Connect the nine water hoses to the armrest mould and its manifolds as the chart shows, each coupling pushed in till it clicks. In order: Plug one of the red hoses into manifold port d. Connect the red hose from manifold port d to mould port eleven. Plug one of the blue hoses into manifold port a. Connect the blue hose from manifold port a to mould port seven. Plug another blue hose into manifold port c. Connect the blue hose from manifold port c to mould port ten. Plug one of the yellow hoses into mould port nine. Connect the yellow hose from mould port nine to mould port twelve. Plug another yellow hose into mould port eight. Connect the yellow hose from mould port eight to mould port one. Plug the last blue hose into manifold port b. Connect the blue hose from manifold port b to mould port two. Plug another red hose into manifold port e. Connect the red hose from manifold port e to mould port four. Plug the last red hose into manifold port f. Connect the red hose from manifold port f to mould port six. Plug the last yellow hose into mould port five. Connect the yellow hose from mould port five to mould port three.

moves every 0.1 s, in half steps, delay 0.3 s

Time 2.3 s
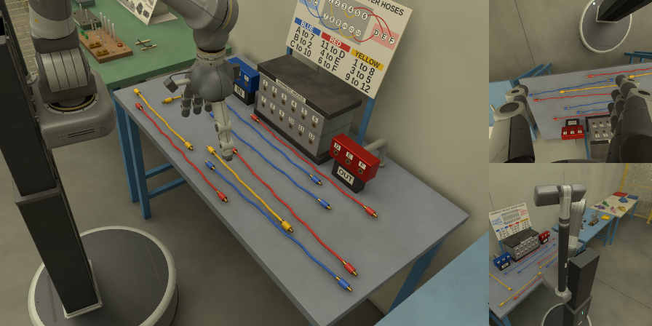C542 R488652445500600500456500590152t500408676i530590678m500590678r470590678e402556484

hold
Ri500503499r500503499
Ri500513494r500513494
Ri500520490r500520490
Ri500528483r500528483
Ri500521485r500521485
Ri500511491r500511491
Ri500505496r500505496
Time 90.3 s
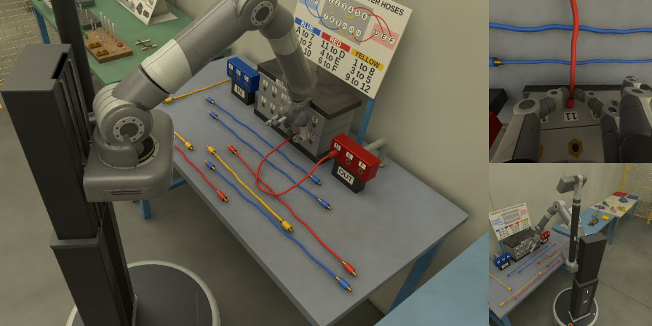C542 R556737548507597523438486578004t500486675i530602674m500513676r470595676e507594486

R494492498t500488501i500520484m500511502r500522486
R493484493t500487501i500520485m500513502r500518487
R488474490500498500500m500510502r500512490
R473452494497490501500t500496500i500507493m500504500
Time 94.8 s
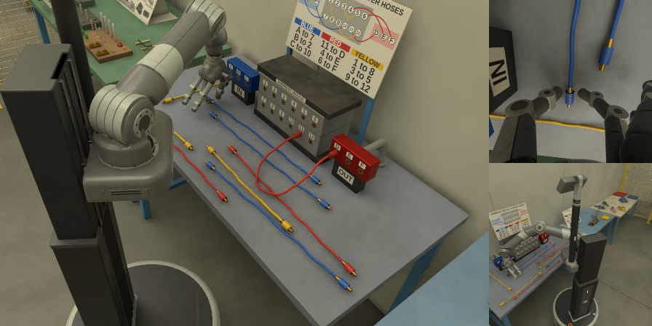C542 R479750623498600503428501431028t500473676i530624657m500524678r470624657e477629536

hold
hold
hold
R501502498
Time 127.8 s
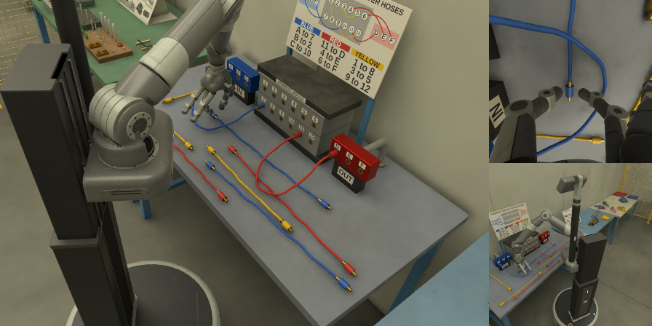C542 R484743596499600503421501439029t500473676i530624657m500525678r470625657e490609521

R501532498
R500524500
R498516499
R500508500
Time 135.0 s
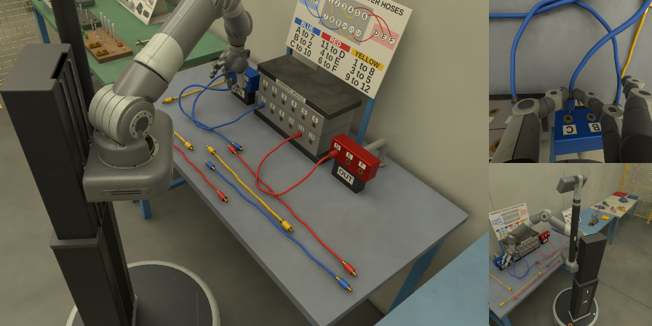C542 R499728612495599514440486579004t500486674i530599675m500513675r470595676e483604523

R509500504501504498500
R508500505501502498500
R508500505501502498500
R510500507501502498500
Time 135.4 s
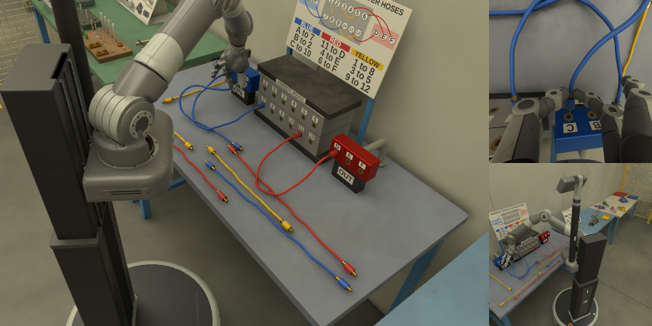C542 R500728613496599514442486580004t500486674i530599675m500513675r470595676e483605523

R510498507
R508498505501498498500
R508498505503496499500
R510498507503494499500
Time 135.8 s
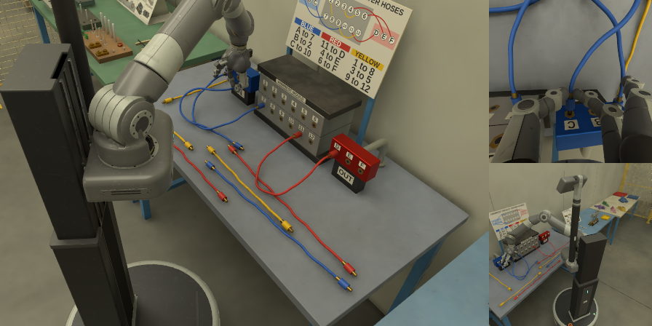C542 R502728615498599515443486581004t500486674i530599675m500513675r470595676e483606524

R512496508501494498500
R512496510502494497500
R512498510
R515498510
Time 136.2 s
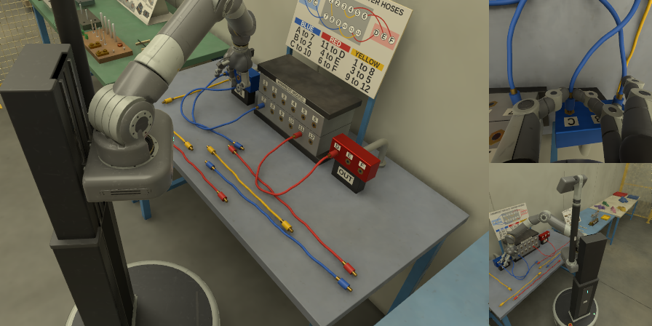C542 R504728615497599516440486579004t500486674i530599675m500513675r470595676e484607524

R517496511501498498500
R519496515
R522496517
R522498517
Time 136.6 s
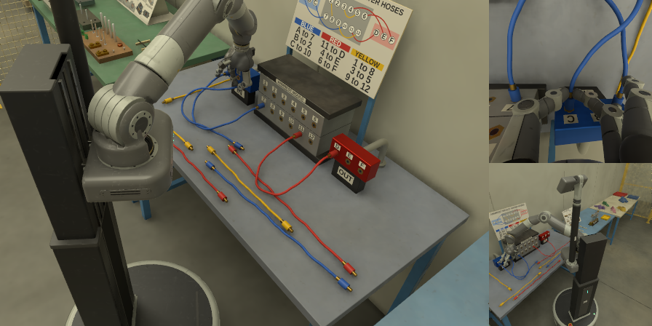C542 R505728616498599516439486578004t500486674i530599675m500513675r470595676e484608524

R522496517
R527496520
R503504502500500500500
hold
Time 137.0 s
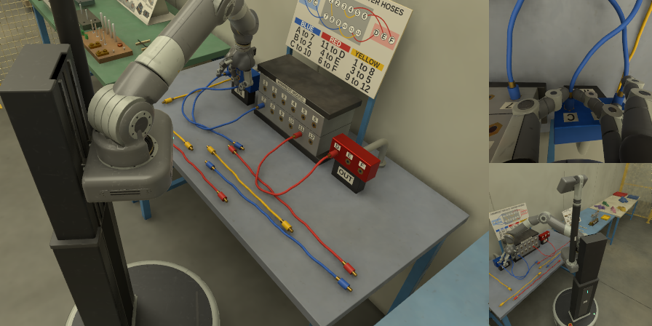C542 R506728617497599515438486577004t500486674i530599675m500513675r470595676e485610525

hold
R505500503
hold
hold
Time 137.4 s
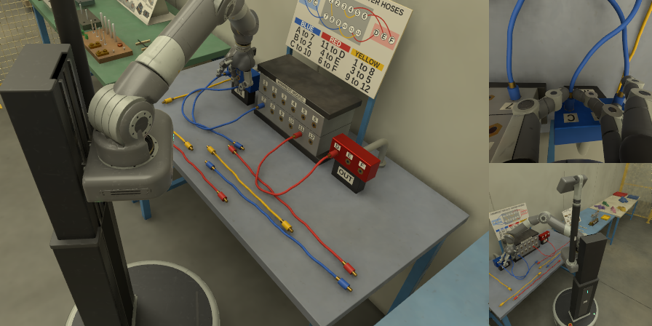C542 R506728617497599515438486578004t500486674i530599675m500513675r470595676e485609525

R502500501
R498500499
hold
Rt500522489i500499500m500468483r500499500
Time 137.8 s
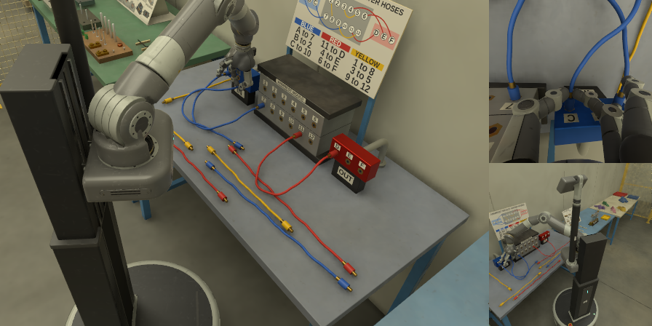C542 R506728617497599515438486578004t500486674i530599675m500513675r470595676e485609524

Rt500517492m500475488r500498501
Rt500517493i500499500m500476489r500499500
Rt500516493i500499500
R498500499t500510495i500506497m500484493r500506497
R497500498t500498499i500517490m500499499r500520489
R497498498t500489501i500520488m500510502r500523487
R496496495t500488501i500516489m500512502r500520487
R494486494t500489501i500512490m500512502r500515489
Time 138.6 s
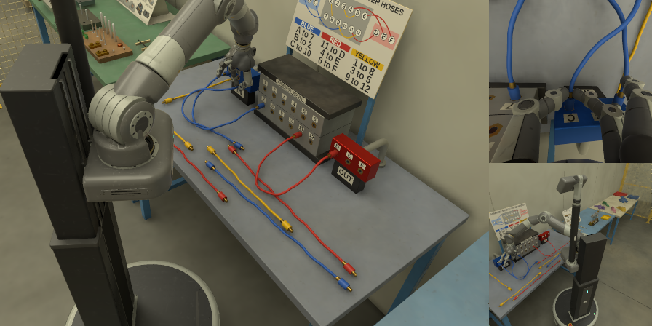C542 R506728617497599515438486578005t500485675i530601674m500513676r470597675e485609524

R491476492500502500500t500495501i500508493m500506501
R483462479498514499500m500502500
R478456464497526498500
R481470452497532498500m500499500
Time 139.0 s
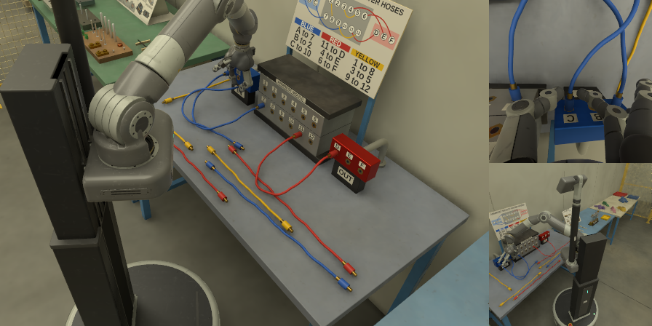C542 R504726616497599515438486578028t500473675i530621660m500524678r470622660e484606523

R494494443497536498500
R498510444497536498500
R499514447497536498500
R499514450495536497500
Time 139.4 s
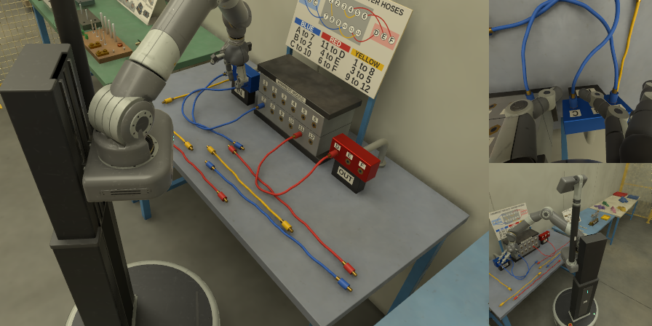C542 R501719607502599514455488589029t500473676i530625657m500525678r470625657e478594518

R503514452494536498500
R503512452496536499500
R502510453496536499500
R500508452496536499500
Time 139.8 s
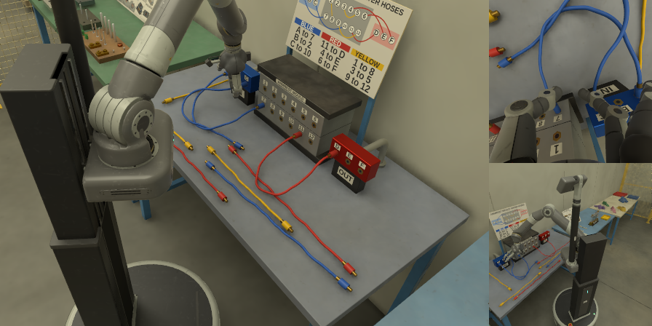C542 R501722596507599510481491598029t500473676i530625657m500524678r470625657e473589517

R500506452494534498500
R502504453494534498500
R503504452496536499500
R503508452496536499500
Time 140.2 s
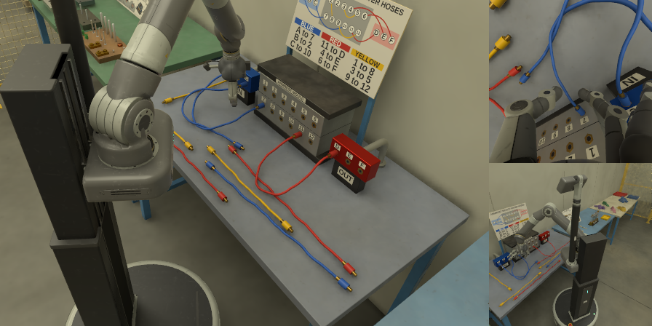C542 R501725585509599505509494599029t500473676i530625657m500524678r470625657e468586516

R503512452496536499500
R501520451494536501500
R502526449494536501500
R503532447496536502500
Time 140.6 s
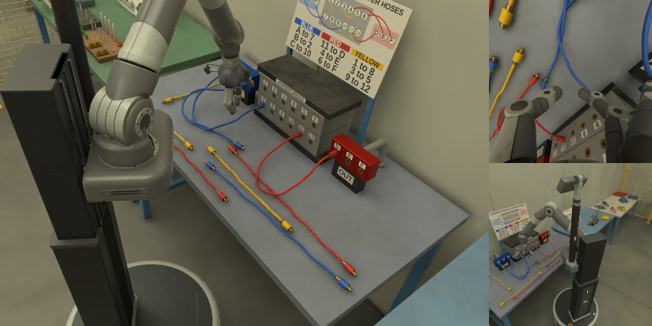C542 R502726574511599499536497593029t500473676i530625657m500524678r470625657e465584515

R502538449496532502500
R503546459497524501500
R502552475498516499500
R500542488
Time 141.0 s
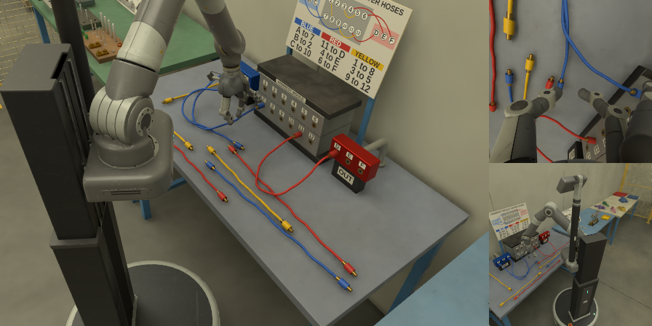C542 R502732563508599494561500579029t500473676i530625657m500524678r470625657e466585517

R499528497
hold
R500504500
R500502500499500502500i500499501
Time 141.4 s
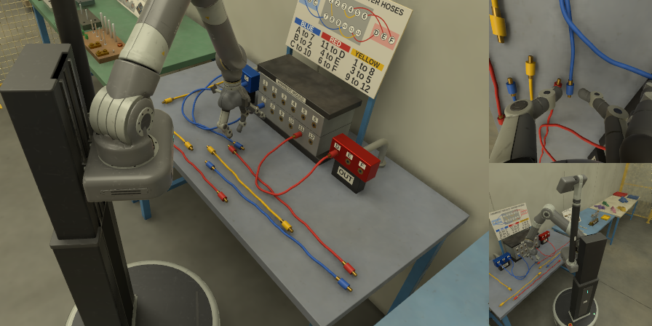C542 R503742558508599492568501573029t500473676i530625656m500524678r470625657e467590521

hold
R500500500i500498502
hold
hold
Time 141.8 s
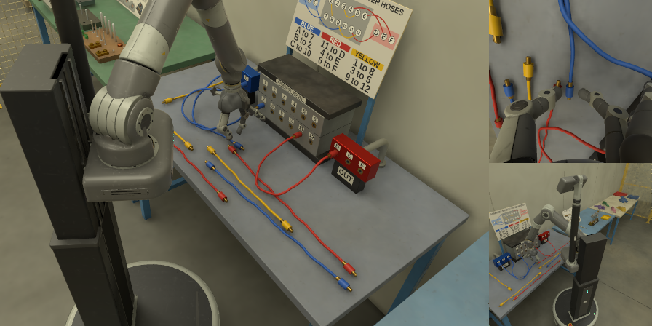C542 R503743558507599492568501573029t500473676i530626656m500524678r470625657e468590521

R502510501t500504500i500499501m500497500
R503520499t500506498i500499501m500492497r500498502
R504528501500502500500t500503500i500500499m500498500r500500499
R504532501t500507498i500499501m500491497r500498501
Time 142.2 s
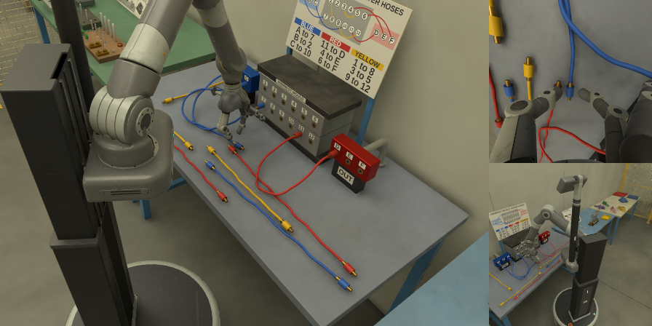C542 R503744558507599492568501573028t500473676i530624657m500524678r470625657e468591521

R503530499500502500500t500499500i500501499m500503501r500501499
R500524500t500499501i500504496m500502502r500503497
R500516500i500503497m500504502r500503497
R500508500i500503497r500505496
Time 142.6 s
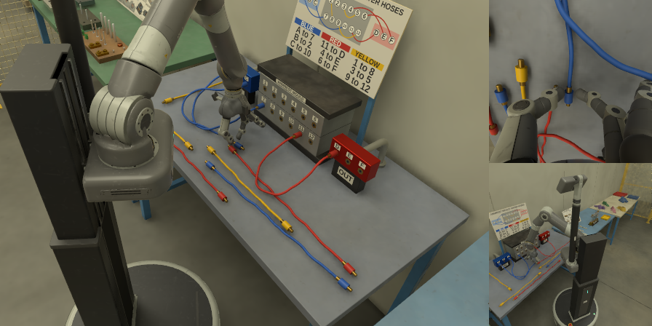C542 R503750558507599491569502572015t500479675i530622659m500517676r470620661e470596524

hold
Rm500501500r500505496
Rr500504497
Rr500501498
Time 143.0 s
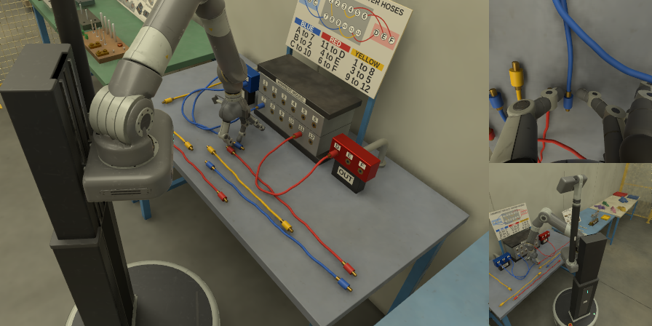C542 R503752558507599491569501572021t500477676i530622659m500521678r470622660e470597525

Rt500504500i500502498m500497500
R499504497t500505500m500496500
R501504496497500501500t500505500m500496500
R502504497495500504500t500505500i500503497m500496500
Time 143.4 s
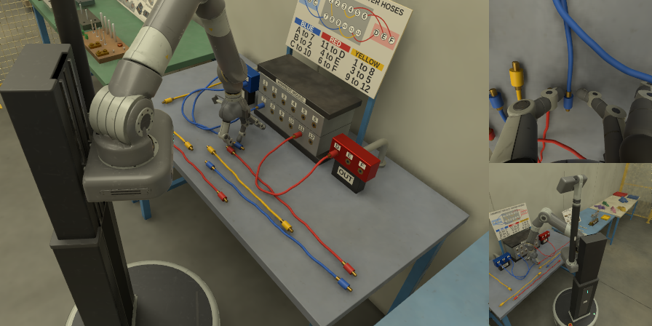C542 R503752558507599491569502572021t500477676i530622659m500521678r470621660e470597525

R501506498494500506500t500505500m500496500
R501506498494500506500t500505500m500496501
R498506499494500506500t500505500m500497501
Rt500505498m500495498
